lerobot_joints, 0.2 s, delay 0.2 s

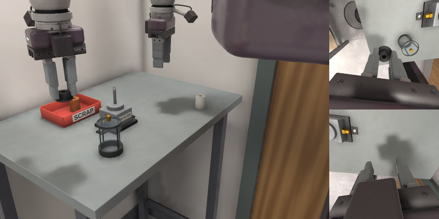R joints 23 37 34 103 4 6 -27, 356 -315 154, 0 1 -100, 0 -100 -1, 52. L joints -23 45 28 82 0 25 167, 449 26 172, -1 0 -100, -59 -81 0, 25. Torso joints 927. Base. Camera 81 495 389, 28 -86 -42, -95 -32 1
{"right_j1.pos": 23.3, "right_j2.pos": 37.1, "right_j3.pos": 34.5, "right_j4.pos": 102.7, "right_j5.pos": 4.0, "right_j6.pos": 5.6, "right_j7.pos": -27.3, "right_grip.pos": 55, "left_j1.pos": -22.8, "left_j2.pos": 45.1, "left_j3.pos": 27.7, "left_j4.pos": 82.1, "left_j5.pos": -0.1, "left_j6.pos": 25.3, "left_j7.pos": 166.7, "left_grip.pos": 26, "t1.pos": 927.3, "forward.pos": 0.0, "left.pos": 0.0, "turn_left.pos": 0.0}

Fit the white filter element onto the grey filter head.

{"right_j1.pos": 39.9, "right_j2.pos": 31.2, "right_j3.pos": 42.8, "right_j4.pos": 109.2, "right_j5.pos": -1.2, "right_j6.pos": -2.9, "right_j7.pos": -38.5, "right_grip.pos": 55, "left_j1.pos": -22.7, "left_j2.pos": 45.1, "left_j3.pos": 27.6, "left_j4.pos": 82.1, "left_j5.pos": -0.2, "left_j6.pos": 25.3, "left_j7.pos": 166.7, "left_grip.pos": 0, "t1.pos": 927.2, "forward.pos": 0.0, "left.pos": 0.0, "turn_left.pos": 0.0}
